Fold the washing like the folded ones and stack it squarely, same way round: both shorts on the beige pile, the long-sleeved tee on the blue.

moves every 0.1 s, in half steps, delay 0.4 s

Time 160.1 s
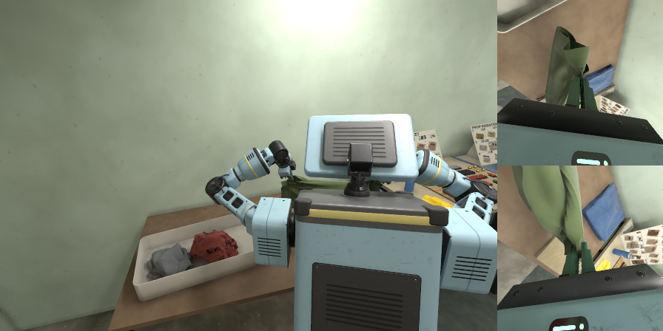C523 R632635495506582557521443579007e692626437 L541635519532586540523452585005e456622481

R500500500
hold
hold
hold
hold
hold
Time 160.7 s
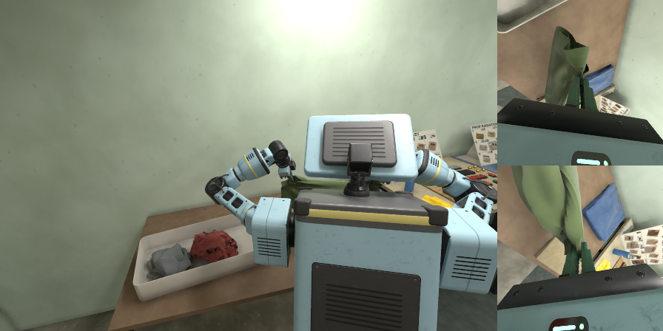C523 R632636495506582557521443579007e692626437 L541635519532586540523452585005e456622481

hold
hold
hold
hold
hold
Re509474490
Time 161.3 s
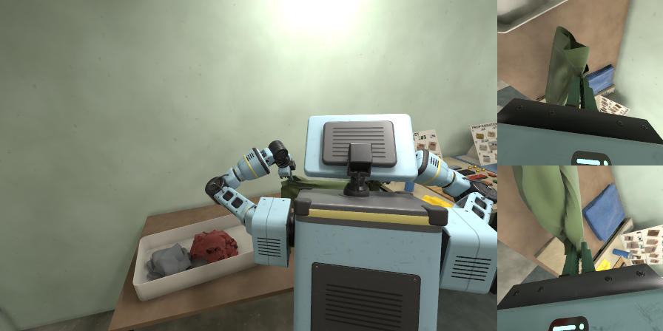C523 R632636495506582557521443579007e692626437 L541635519532586540523452585005e456622481

Re516452481
Re516442476
Re514444475
Re511444474
Re507444475
Re506446476
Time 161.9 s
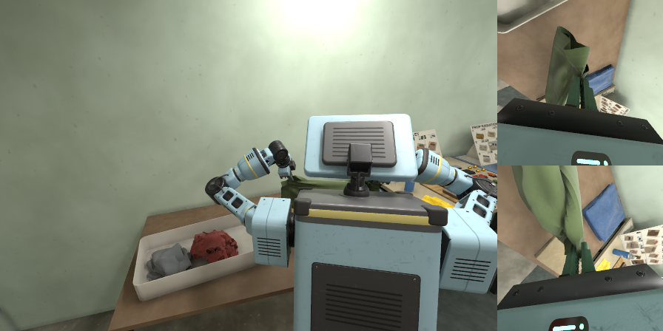C523 R632636495506582557521443579007e694618434 L541635519532586540523452585005e456622481

Re502446478
Re499446477
Re497446475 Le499494498
Re494444474
R488504487494498500500e487456488 L493510503500502504500
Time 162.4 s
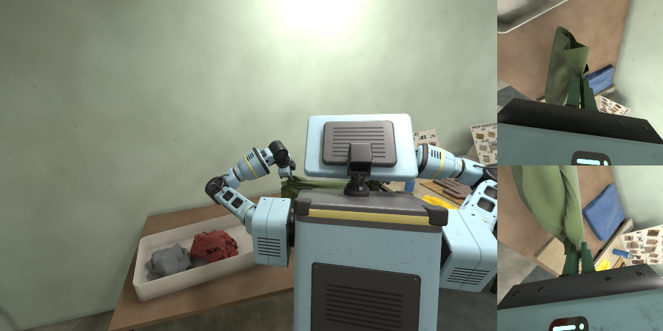C523 R632636495506582557521443579007e696604428 L541635519532586540523452585005e456622481

R463494467488496496500 L478506509505508513500
R446500453481494495500 L467514513507512519500
R441502450479492496500e452436509 L463518515508512520500
R443500450479494496500e441406492 L465516514508510520500
R444496447480494493500e439418494 L464512512508512520500
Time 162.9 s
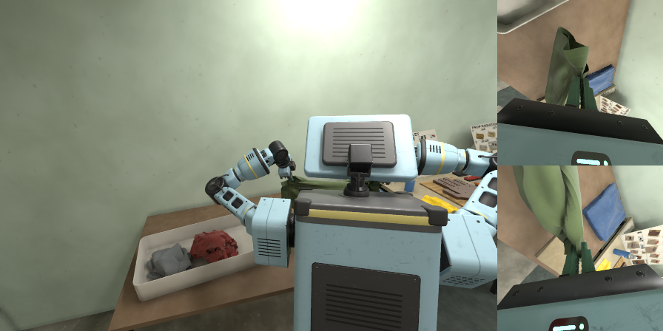C523 R630635493506583555521445581007e692591425 L540635520530586540525452584005e456622480

R442498446478494494500e443446508 L462512513508512520500
R440500447477492496500e445462513 L463516515508512520500
R441502450479492496500 L471518518510514520500
R449510460482492499500 L494532524507518517500
R457520468485490500500 L514542529504522516500
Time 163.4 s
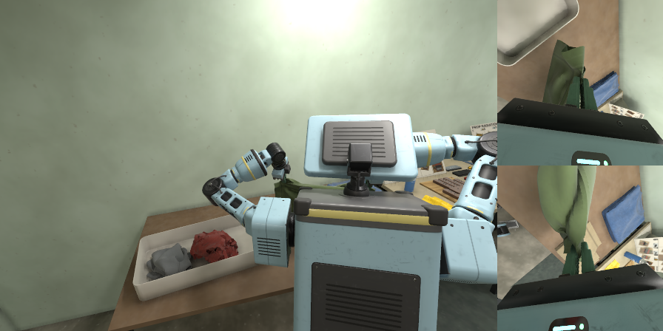C523 R614636480508592539513460591007e678574426 L530640524519588544543453577005e452622478

R460524471486490502500 L524546533503522514500
R460524471486490502500 L527546534505522513500
R458522471486490502500 L524548533505524513500
R458524470486488502500e471504525 L522546534505524513500
R458524470486488503500 L522546534504524511500
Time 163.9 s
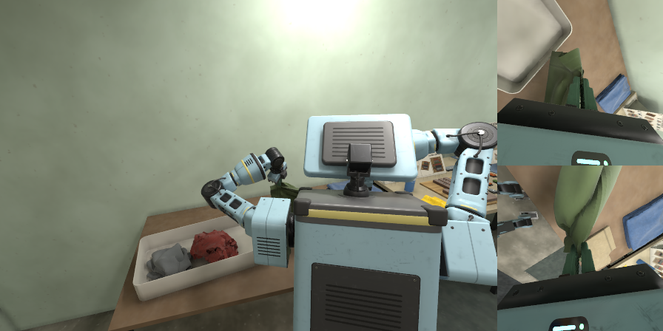C523 R600638469507597524505475597007e668571433 L528648530513588546562457565005e454625479

R465520473488492503500 L518538529504520509500
R481512484492496501500 L509522518502510506500
hold
L499498503503500501500
hold
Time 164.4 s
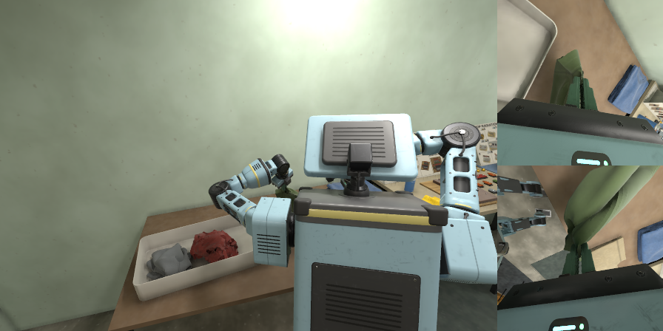C523 R589645462504599513496487599007e660572439 L535660538513588546579463549005e459630483

hold
hold
hold
hold
hold
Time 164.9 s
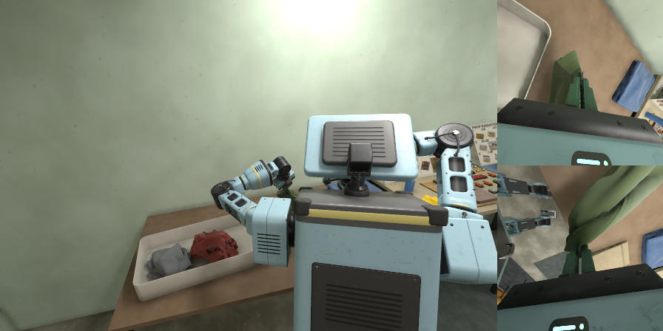C523 R587646460503599511495489599007e659572440 L536662539513588546581464546005e460630483

hold
hold
R503514497496498501500 L504516505501500502500
R502530495492498501500 L512534508501504504500
R502538495490500502500 L517546510503504503500
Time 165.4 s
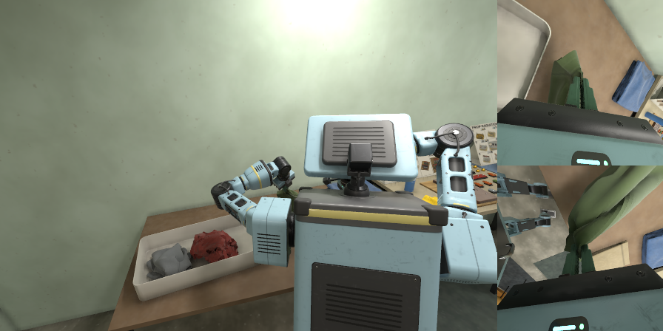C523 R587646461503599511495489599007e659572440 L536662540513588546581464546005e460630483

R502538495490500502500 L517544510503504503500
R501538493490498502500 L516542507503504503500
R504540494490498502500 L516540507501504504500
R517544504494502502500 L518538512
R528548515498504501500 L519536520502498499500
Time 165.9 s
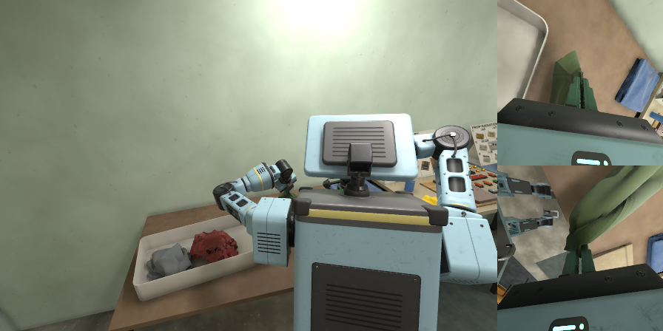C523 R587652460502600506496494600007e660577443 L539669541513588546583465543005e463633485

R535550516498506501500e519524505 L521536520
R535550516498506501500 L518536519501496497500
R535550518498506501500 L518536519
R533552519497506499500 L518538519502496499500
R533552519499506498500 L519536520502496499500
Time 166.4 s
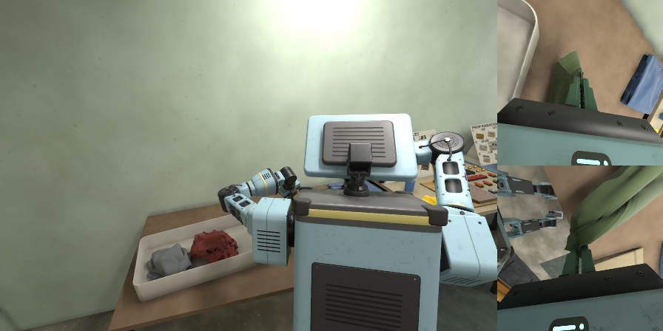C523 R591664462501600502498498600007e663584446 L544680543513588546584466541005e468638487

R533552517500506500500e514524503 L519536520502496499500
R533552517500506500500 L521536520501496497500e524514512
R535550516500506500500 L521538515
R533546519500506500500 L521530520502496499500
R535554518497506499500 L521540515500496500500
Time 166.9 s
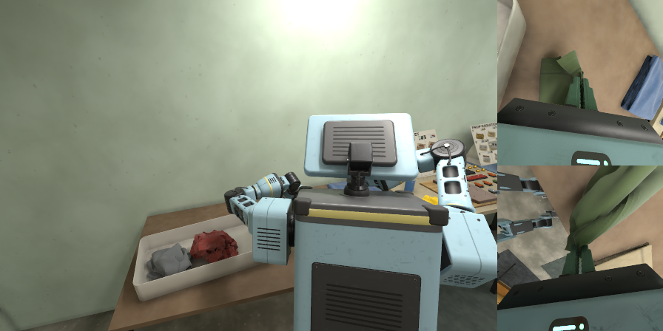C523 R599677467501600501504499600007e668591448 L549689548513588546583465543005e474643489

R538552524499508498500 L523534519501496497500
R536550526500510500500 L522532521501496497500
R536550526500510500500 L523528521501494497500
R538550526500510500500 L525528520
R538548526500510500500e511528500 L525528520499496498500
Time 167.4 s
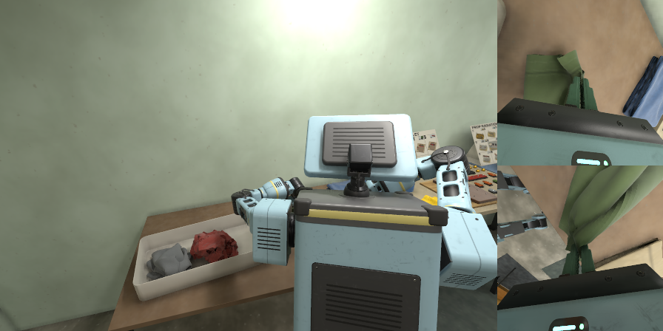C523 R608690472501600501510499599007e672598449 L555699552513588546582464546005e481647491

R538548526500512500500 L524528523501496497500
R538548526500512500500 L524526523501496497500
R538554524500510500500e525558497 L525534518
R540550525500510500500e527564493 L525528520502496499500
R539548521499510498500e528564489 L523526519
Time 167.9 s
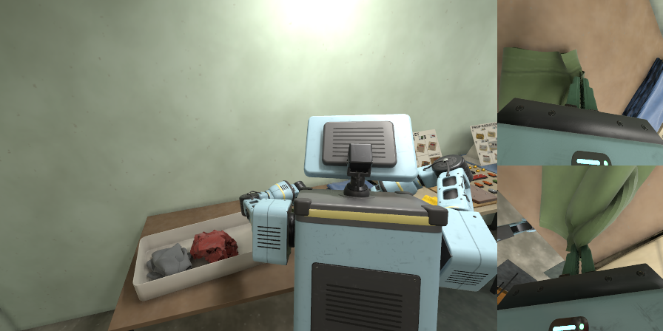C523 R617703480500600501520499598006e675606449 L562707557513588546579463549005e491650492

R525528514 L514514514
R512514504500502500500
L498502501500498500500
hold
R501504497499500498500
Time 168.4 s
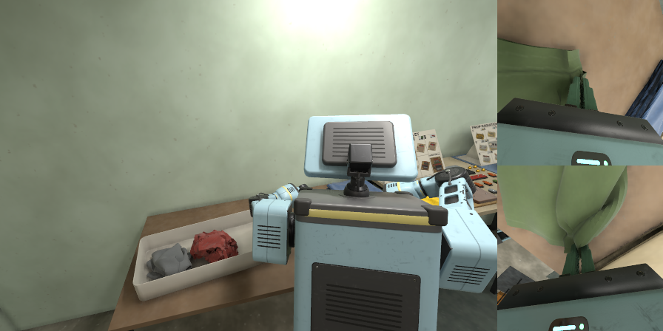C523 R627715486501600501529499596006e681620447 L569714562513588547577462551005e500654493

hold
L498502501
R503510497 L496506501
R504516499500500500507 L496510501500500500514
R504514499 L498508501500500500507
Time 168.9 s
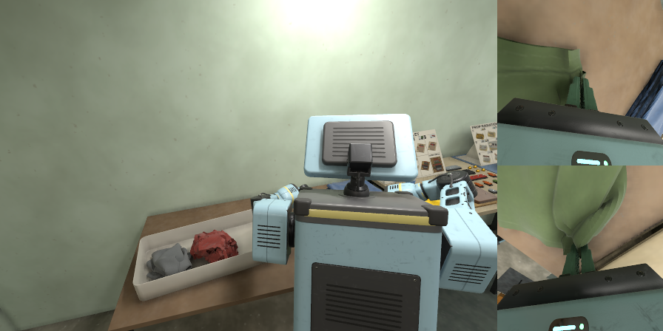C523 R627716486500600501529499596006e681620447 L569715562512588546577462551005e501654493

hold
R500502500
R500502500499500498513 L500500500500500500512
L500500500
R500500500
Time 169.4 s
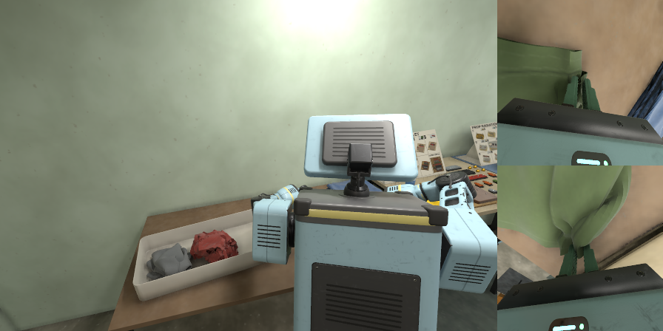C523 R627718486500600501529499596014e681621447 L568717562513588546577462551012e501655492

hold
R500500500501500502514 L500500500500500500512
hold
R500500500500500500500
hold
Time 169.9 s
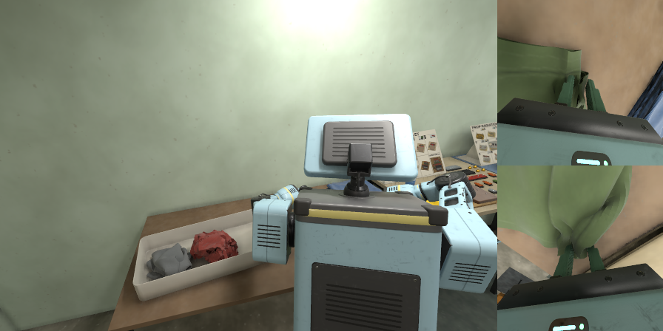C523 R627718486501600501529499596027e680621448 L568717562513588546577462551024e501655492

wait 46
R500490500500500500505 L499490496500500500505
R499460498 L500460489
R499432498500500500505 L500430483500500500505
R499420498 L499420481
R499426496500496500505e507456486 L495430478497498499505
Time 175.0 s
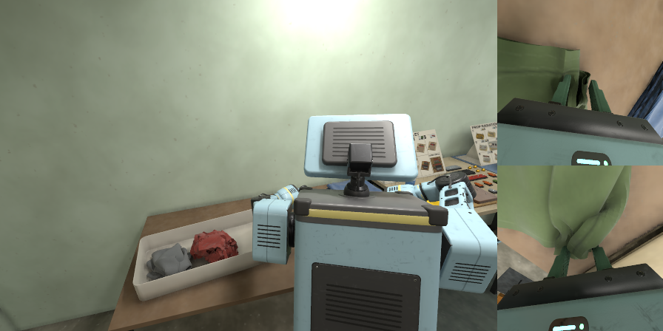C523 R627718486501600501529499596041e681621447 L568716562513588546577462551036e500655492

R501444497500482500500 L488450475495488498500
R503464497498470501504 L479470470492478497505
R503472497497464499500 L476478467490474496500
R503470497500464500505 L476476467490472496505
R503472497500464500500 L474476467490472496500
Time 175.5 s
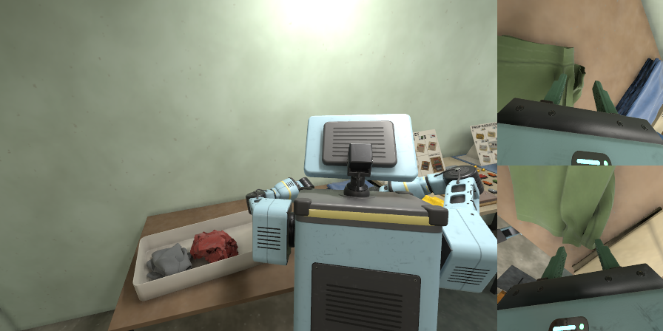C523 R627700485501600501527498596055e684611443 L568699557513588546576462553051e494648494

R505472496500464500505 L475478465490474496505
R503470497500464500500 L474478467488474496500e480486499
R503472497500464500504e503482492 L476478467488474496505
R503472497500464500500 L477476468490472496500
R504472494500464500505 L478476466490474496505
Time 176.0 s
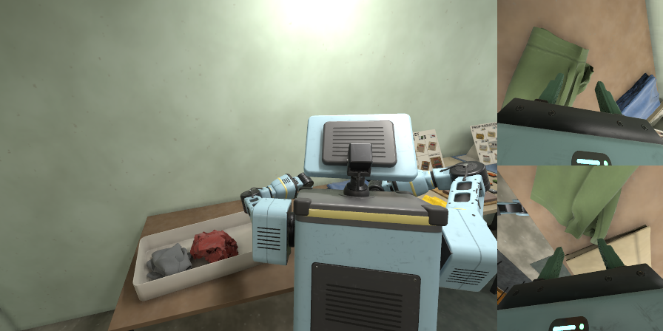C523 R628692484500600501494499600069e686608441 L561693548506591540559464573066e488646493

R505470496500464500500 L478474466490474497500
R503474497499466498504 L477480464488474498505
R503472497499466498500 L477480464488474496500
R503472497500464500505 L476478467490474496505
R503472497500464500500e504486490 L478478466490474496500
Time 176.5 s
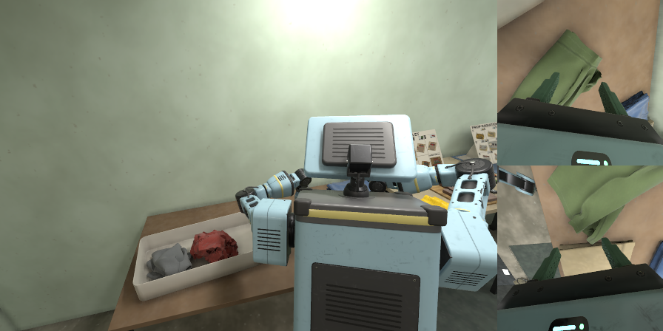C523 R629684483500600502461499592078e688605438 L554686539501595532537470588076e483644493

R505472496500464500505 L479476463490472496505
R503472497500464500500 L478476466490472496500
R502476495498464501504 L478480466488474496505e479482496
R505470496500464500500 L478476466488474496500e473466498
R506470498500466500505 L476476467490474496505e472464494
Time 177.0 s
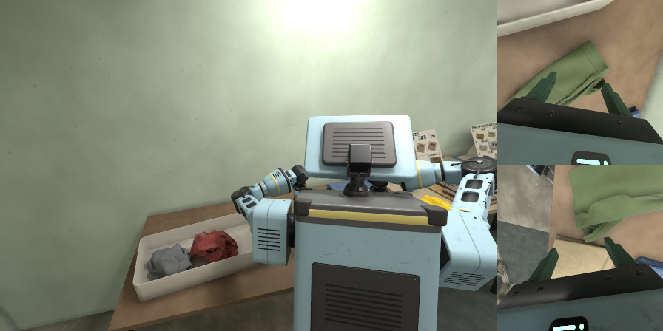C523 R630677482500600502433499574092e689601435 L548680530497597522513478597090e479643491

R505472496499466498500 L477480464490474496500e471468492
R505470496500464500505 L477476464490474496505e472468490
R504474494500464500500 L475480465488474496500
R503470497500464500504 L477474468490474496505
R503472497499464498500 L478478466490474496500e473480487
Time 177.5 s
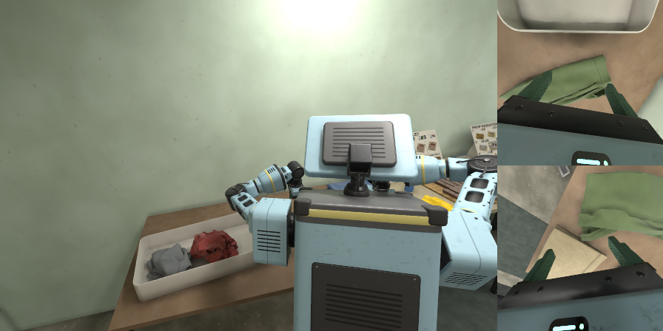C523 R631669481500600501412499548101e690599433 L542674521497599512488488599100e472635489

R503474497500470500500 L481480469490478497500e474470489
R503486497500484500500 L489486483493486499500
L498496494
L500498500500500500500
R498500501500500500500
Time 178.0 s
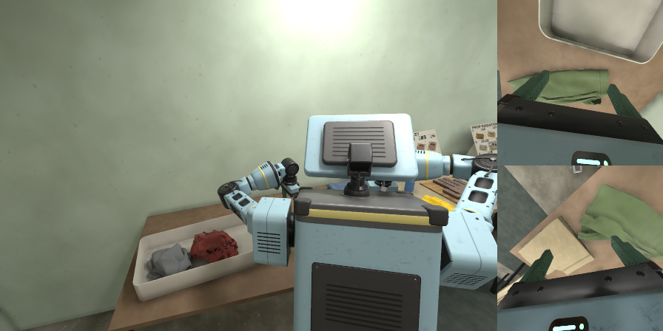C523 R632661480500600501401499516110e691598431 L536668511499600502464498593110e464630486

L500500500
B500499501
B500497505
B500492511
B501487518
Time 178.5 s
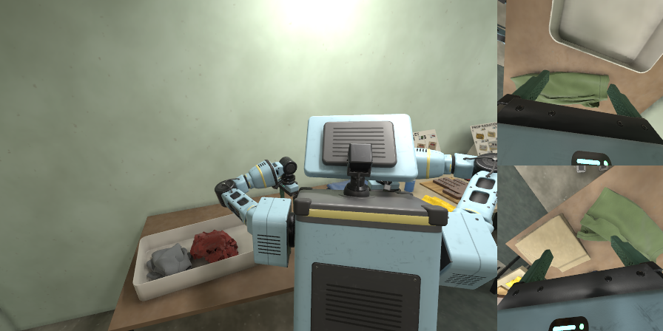C523 R632660480500600501401499512110e692598431 L535667510500600500461499592110e464629486

B501482524
B501477530
B502473536
B502470541
B502467545
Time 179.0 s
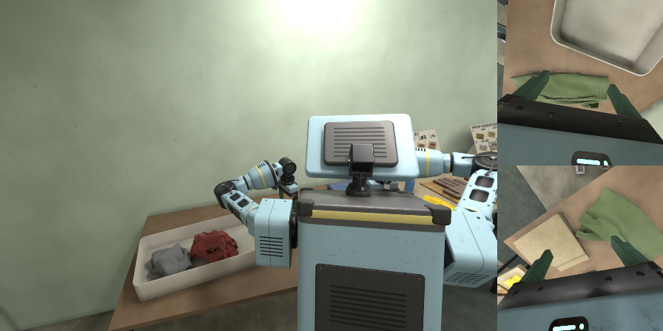C523 R632660481500600501400500508110e694598436 L534667508500600500457500590110e464629480

B503465548
B503464550
L501500502 B503463551
B503463551
B503463550
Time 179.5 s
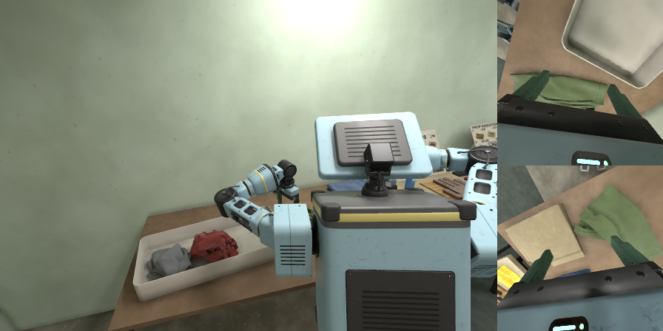C523 R633660488499600501400500493110e701598453 L532667499500600500444499583110e467629460

B503464549
B503467546
B502470542
B502473537
B502476532
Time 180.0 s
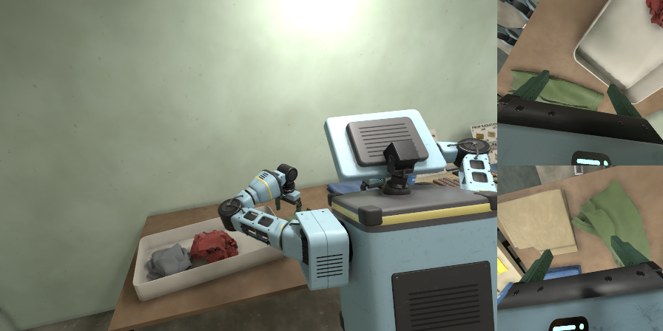C523 R633660496499600501403499475110e706598474 L531667488499600500430499571110e475629438

B501480527
B500485520
B500491514
B500496507
hold
